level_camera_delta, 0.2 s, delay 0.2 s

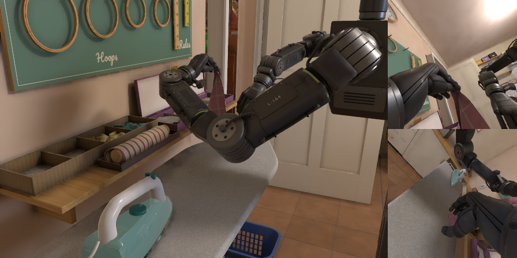R 193 313 1136, -25 97 5, -54 -9 -84, 37, tips 12 15 104, 18 64 105, 3 64 105, -11 64 102, -23 66 92. L 71 147 1109, 68 37 63, -11 91 -41, 0, tips 10 -45 103, 21 -37 104, 4 -47 109, -11 -38 102, -23 -40 92. Base. Camera 1366, 0 30 95, 100 0 0

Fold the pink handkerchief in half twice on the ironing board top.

R490496470513482525499t500500500i500501500m500500500r500501500l500500500 L497500504500509500500t504485493i495508496m500515493 B500500500
